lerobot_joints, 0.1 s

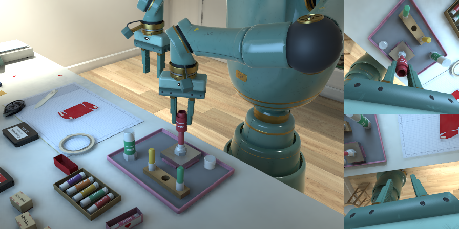R joints 101 29 -102 114 -122 95 -149, 419 -90 912, 0 1 -100, 42 -91 0, 48. L joints 92 38 -99 113 108 -96 160, 435 142 870, 0 0 -100, 82 -57 0, 29. Torso joints 292. Camera 765 790 1297, -37 -79 -50, -91 42 1
{"right_j1.pos": 100.9, "right_j2.pos": 29.4, "right_j3.pos": -101.6, "right_j4.pos": 114.1, "right_j5.pos": -121.9, "right_j6.pos": 94.9, "right_j7.pos": -148.7, "right_grip.pos": 43, "left_j1.pos": 91.8, "left_j2.pos": 37.9, "left_j3.pos": -98.6, "left_j4.pos": 112.7, "left_j5.pos": 108.5, "left_j6.pos": -95.9, "left_j7.pos": 160.2, "left_grip.pos": 26, "t1.pos": 292.0}

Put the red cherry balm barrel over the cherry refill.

{"right_j1.pos": 100.9, "right_j2.pos": 29.4, "right_j3.pos": -101.6, "right_j4.pos": 114.1, "right_j5.pos": -121.9, "right_j6.pos": 94.9, "right_j7.pos": -148.7, "right_grip.pos": 43, "left_j1.pos": 91.5, "left_j2.pos": 37.8, "left_j3.pos": -98.7, "left_j4.pos": 112.6, "left_j5.pos": 108.1, "left_j6.pos": -95.8, "left_j7.pos": 160.2, "left_grip.pos": 21, "t1.pos": 292.1}
